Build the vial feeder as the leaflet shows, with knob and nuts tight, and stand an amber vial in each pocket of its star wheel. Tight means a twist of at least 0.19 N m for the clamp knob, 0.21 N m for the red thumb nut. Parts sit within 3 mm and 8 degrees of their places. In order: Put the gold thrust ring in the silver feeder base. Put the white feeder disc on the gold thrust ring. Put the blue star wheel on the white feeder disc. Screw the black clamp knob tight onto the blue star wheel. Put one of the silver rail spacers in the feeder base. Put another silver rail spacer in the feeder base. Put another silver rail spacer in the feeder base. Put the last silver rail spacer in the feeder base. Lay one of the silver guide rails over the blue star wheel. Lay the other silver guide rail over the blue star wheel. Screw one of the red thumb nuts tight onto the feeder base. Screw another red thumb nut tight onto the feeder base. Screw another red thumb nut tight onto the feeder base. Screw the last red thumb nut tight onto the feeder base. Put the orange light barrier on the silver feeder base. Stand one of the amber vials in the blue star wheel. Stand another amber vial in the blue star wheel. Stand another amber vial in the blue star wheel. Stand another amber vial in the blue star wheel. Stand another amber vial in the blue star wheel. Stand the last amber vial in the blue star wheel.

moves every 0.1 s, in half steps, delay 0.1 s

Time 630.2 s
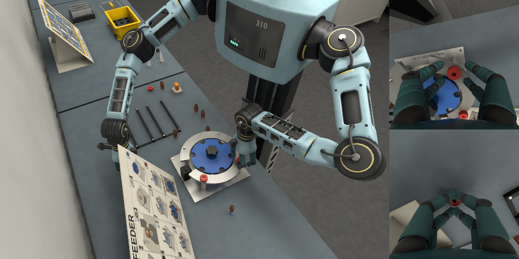C549 R432720392500600500517500599000t519498630i519506631m481503630r481495630e447630460 L537703388499600501535501406037t519527631i519474631m481474631r481526631e588626336

L502500499498384501500
L501500502498384501500
L502500504498386501500e518520513
L502498504500386500500e518518513
L504498503500384500500e518518513
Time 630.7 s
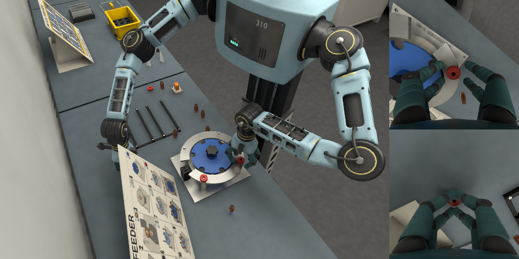C549 R431720392500600500517500599000t519498630i519506631m481503630r481495630e447630460 L537703388499600499591500458037t519527631i519474631m481474631r481526631e593632339

L503500501500384500500
L503500501498384501500
L503500501498386501500
L503500501498386501500
L503498501501386502500
